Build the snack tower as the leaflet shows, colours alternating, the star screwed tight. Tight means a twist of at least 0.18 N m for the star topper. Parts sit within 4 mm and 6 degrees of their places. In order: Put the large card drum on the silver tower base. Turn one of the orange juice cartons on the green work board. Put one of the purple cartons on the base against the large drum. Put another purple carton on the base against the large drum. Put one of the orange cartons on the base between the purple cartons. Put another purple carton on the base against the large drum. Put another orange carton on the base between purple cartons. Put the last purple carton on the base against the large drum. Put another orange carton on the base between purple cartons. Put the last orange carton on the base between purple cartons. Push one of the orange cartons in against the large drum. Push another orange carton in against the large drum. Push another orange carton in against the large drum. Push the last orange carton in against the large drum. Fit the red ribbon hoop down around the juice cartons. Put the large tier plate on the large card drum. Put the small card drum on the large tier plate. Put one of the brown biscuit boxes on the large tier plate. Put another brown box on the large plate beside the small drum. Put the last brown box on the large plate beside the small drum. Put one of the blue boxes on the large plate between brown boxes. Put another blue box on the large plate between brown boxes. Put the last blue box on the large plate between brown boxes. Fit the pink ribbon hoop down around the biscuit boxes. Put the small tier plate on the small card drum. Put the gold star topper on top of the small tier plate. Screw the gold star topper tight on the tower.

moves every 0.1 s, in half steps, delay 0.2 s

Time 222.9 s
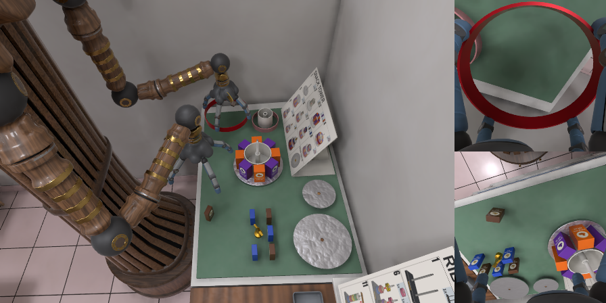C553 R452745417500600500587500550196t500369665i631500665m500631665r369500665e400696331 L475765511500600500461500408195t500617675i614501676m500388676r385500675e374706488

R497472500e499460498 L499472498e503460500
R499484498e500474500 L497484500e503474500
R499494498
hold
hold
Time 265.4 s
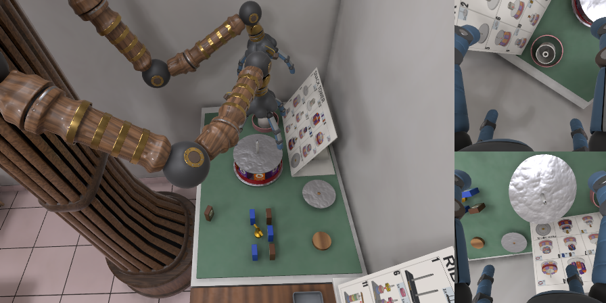C553 R511723434501600499579500561196t500387677i610500678m500612677r388500678e459644340 L524719514523597503475509404195t500613677i602500679m500398679r377500671e413685486

R503548391498470501500t500505500i488500500m500488500r511500500e471504430 L494568505499500508500t500493500i489500500m500512500r514500506
R503548391498468501500t500505500i488500500m500488500r511500500e472500434 L494570505499500508500t500493500i489500500m500512500r513500503
R503548391498466501500t500509500i488500500m500488500r511500500e469498437 L497570503499500508500t500490500i488500500m500512500r511500501
R502548390500466500500t500510500i488500500m500488500r511500500e470496441 L496568501499500508500t500490500i488500500m500512500r512500500
R500550391500466500500t500510500i488500500m500488500r511500500e471494446 L494566502499500508500t500491500i488500500m500512500r511500500
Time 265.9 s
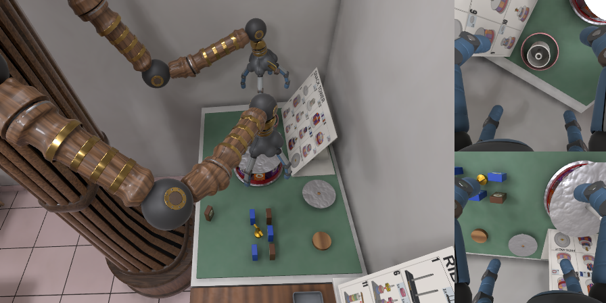C553 R512737403501600499556500583175t500398679i590500679m500593679r407500679e450645319 L523739515514599502474505404165t500601679i585500679m500416679r396500679e414685487

R501552392498468501500t500509500i488500500m500488500r511500500e473494454 L495566504498500507500t500491500i488500500m500512500r511500500
R503554394498468501500t500509500i488500500m500488500r512500500e474496461 L497568505498500507500t500491500i488500500m500512500r511500500
R501554395500468500500t500510500i488500500m500488500r512500500e474498464 L497564505500500506500t500490500i489500500m500511500r511500500
R498554398500470500500t500510500i488500500m500488500r512500500e476498470 L498556504500500506500t500490500i495500500m500505500r511500500
R501558401500472500500t500510500i488500500m500488500r512500500e481502482 L497546503500500506500t500489500i496500500m500504500r511500500
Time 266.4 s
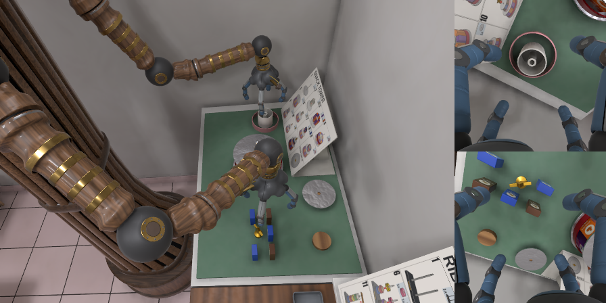C553 R513752373500600500526500596141t500414679i572500679m500575679r424500679e441644305 L522758516505600500474502403132t500585679i566500679m500434679r413500679e418683488

R505560408499474498500t500510500i488500500m500488500r512500500e488506492 L498538504500500503500t500490500r511500500
R504554425499478498500t500510500i488500500m500488500r512500500 L497530503500500503500t500490500r511500500
R501544446499484498500t500511500i488500500m500488500r512500500 L496524501t500489500r512500500
R499530466499490498500t500512500i488500500m500488500r512500500 L497514500t500500499i499500500m500501500r501500500
R498518483t500512500i488500500m500488500r513500500 L498508501t500492499i488500498m500512498r511500499
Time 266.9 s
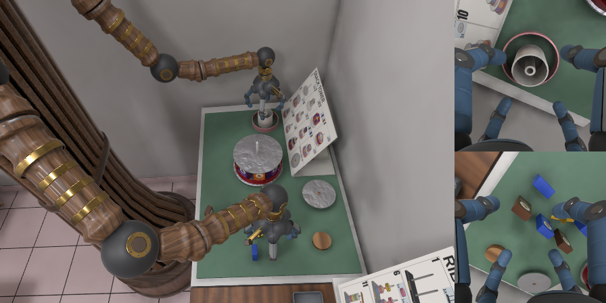C553 R515768349500600500502500600107t500430679i554500679m500557679r442500679e436646302 L522770517500600500474500403111t500569679i561500679m500439679r430500679e423680489

R498508494499498498500t500513500i488500500m500488500r513500500 Lt500497500i500499500m499500500r502500500
Rt500513500i488500500m500488500r513500500 L498500501t500495500m500498500r505500500
Rt500513500i488500500m500488500r513500500 Li506500501
Rt500513500i487500500m500487500r513500500 Lr502500500
Rt500513500i492500500m500487500r513500500
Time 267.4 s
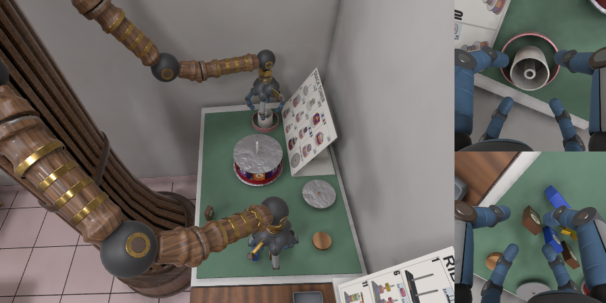C553 R515772345501600500498501600069t500450679i537500679m500539679r461500679e436647302 L522772517501600500474500403101t500562679i560500679m500441679r437500679e423680489

Rt500513499i494500499m500494499r507500499
R497496503t500513499i496500499m500494499r506500499 L497498503
R498496504t500503499i495500498m500495498r505500498
Rt500509495i482500491m500481491r519500491
Rt500503500i500500501m500499500r500500501
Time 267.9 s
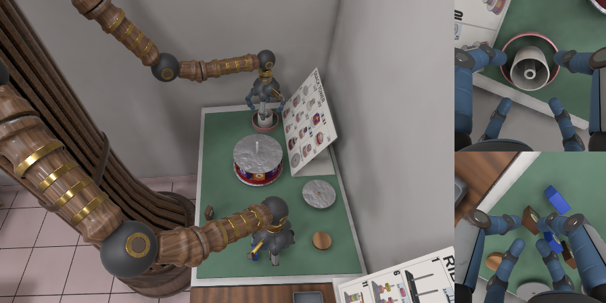C553 R515772345501600499498501600036t500471679i525500679m500526679r475500679e436647302 L522772517501600500474500403102t500561679i561500679m500440679r439500679e423680489

Rt500502501r496500502
Rt500499503m500509505
Rt500501500i499500499m500499500r501500499
Rt500510495i484500491m500485492r515500492 L497506503
Rt500502499i498500499m500498499r502500499 L497516503
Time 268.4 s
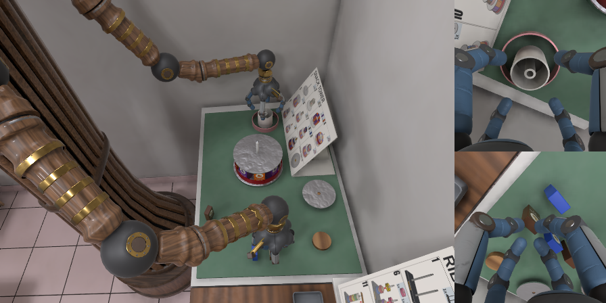C553 R515772345501600499498501600030t500474679i524500679m500523678r477500678e436647302 L522772517501600500474500403102t500561679i561500679m500440679r439500679e423680489

Rt500505498i493500497m500494497r507500497 L497526503
Rt500507497i491500495m500491495r509500495 L500536503500500500500
Rt500497503i508500504m500508504r492500504 L498536501
L497526500
Rt500493504 L498514501
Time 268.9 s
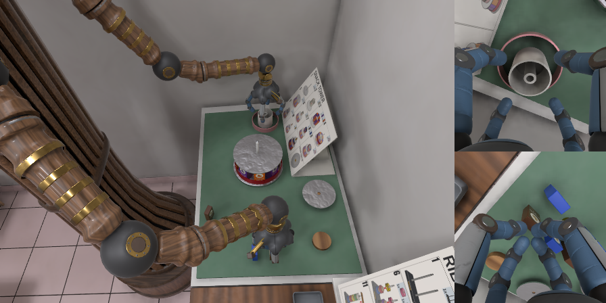C553 R515772345501600499498501600009t500483674i511500673m500512673r489500673e436647302 L522779517500600500474500403102t500561679i561500679m500440679r439500679e426679490

Ri505500502 L497506503
L496504501
hold
hold
hold
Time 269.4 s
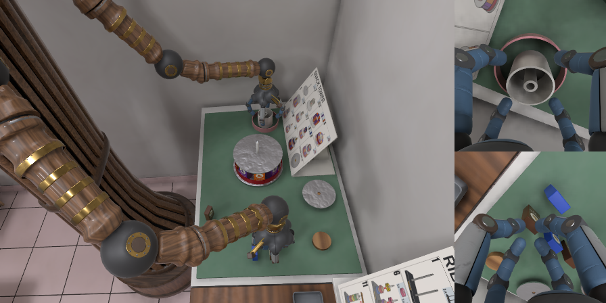C553 R515772345501600499498501600028t500476679i524500679m500524679r476500679e436647302 L522783517500600500474500403102t500561679i561500679m500440679r439500679e426678491

Lt500495500i494500500m500505500r506500500
Lt500489500i488500500m500511500r512500500
Lt500488500i488500500m500512500r512500500
Lt500488500i487500500m500512500r513500500
Lt500497499i495500499m500504499r505500499
Lt500488496i481500494m500518494r519500494
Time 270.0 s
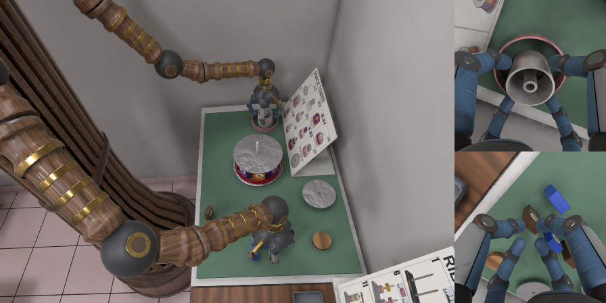C553 R515772345501600499498501600028t500476679i524500679m500524679r476500679e436647302 L522783517500600500474500403078t500549679i548500679m500451679r451500679e426678491

Lt500496500i497500500m500503500r504500500
Lt500493499i488500497m500510498r512500497
Lt500483494i473500489m500525491r527500489
Lt500475488i461500480m500537482r538500480
Lt500479490i467500484m500531485r533500484
Lt500482492i471500487m500527488r529500487
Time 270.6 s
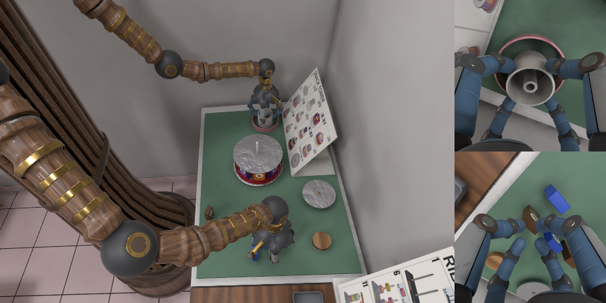C553 R515772345501600499498501600028t500476679i524500679m500524679r476500679e436647302 L522783517500600500474500403067t500544678i543500678m500457678r457500678e426678491

Lt500484493i473500488m499525489r527500488
Lt500484494m499524490r526500489
Li473499488
R497498503501504502500t500495500i505500500m500506500r494500500 L498494501
R498498501501510502500t500490500i510500500m500510500r490500500 L498490501
R497498500503518500500 L497478500
R497498500504532499500r494500500 L497462497
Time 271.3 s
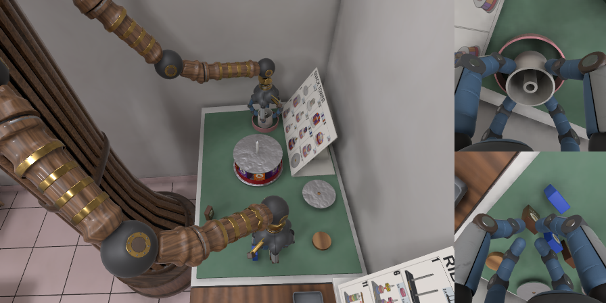C553 R515772346500600500500500600034t500473679i526500679m500526679r474500679e436647303 L522782517500600500474500403067t500544678i543500678m500457678r457500678e426678491

R499498498506544500500e492512507 L495438486
R497498497507550502500 L492418467
R499498498507554502500 L491410450
R497498500505556503500 L484410437
R497496500507556505500e491514508 L481414424
